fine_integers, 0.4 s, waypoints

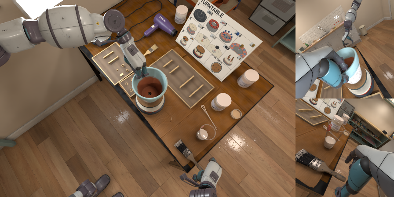R 670 -265 805, 0 0 -100, 100 -6 0, 66, tips 24 5 152, 26 117 154, 7 65 132. L 735 275 996, 0 -14 -99, -2 99 -14, 0, tips 22 -48 152, 34 -67 154, 10 -67 154. Base. Camera 513 -40 1695, 22 26 -94, 73 -68 -1
67010,-26471,80491,22859,21487,18,6628,2442,454,15156,2569,11705,15430,670,6538,13162,73470,27545,99566,292,-31323,2193,0,2227,-4781,15200,3421,-6746,15415,988,-6727,15352,0,0,0

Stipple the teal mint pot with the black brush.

67013,-26458,80489,22861,21487,18,11897,2173,-1426,15162,3355,13022,15363,900,13023,15418,73475,27567,99487,276,-31328,2161,0,2334,-7117,14269,3194,-5729,15010,792,-5511,14724,-2,-11,0
